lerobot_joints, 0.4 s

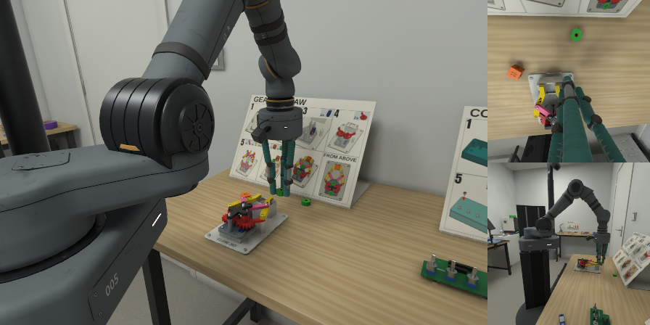R joints -32 -34 36 105 -12 45 -45, 349 425 82, 1 1 -100, 99 17 1, 24. Torso joints 747. Base. Camera 324 -262 399, -9 94 -34, 100 8 -4
{"j1.pos": -32.0, "j2.pos": -33.8, "j3.pos": 36.0, "j4.pos": 104.9, "j5.pos": -12.3, "j6.pos": 44.6, "j7.pos": -44.9, "grip.pos": 19, "t1.pos": 747.0, "forward.pos": 0.0, "left.pos": 0.0, "turn_left.pos": 0.0}

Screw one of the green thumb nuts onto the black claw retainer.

{"j1.pos": -27.9, "j2.pos": -43.1, "j3.pos": 30.7, "j4.pos": 113.2, "j5.pos": -11.0, "j6.pos": 41.6, "j7.pos": -80.2, "grip.pos": 9, "t1.pos": 747.0, "forward.pos": 0.0, "left.pos": 0.0, "turn_left.pos": 0.0}
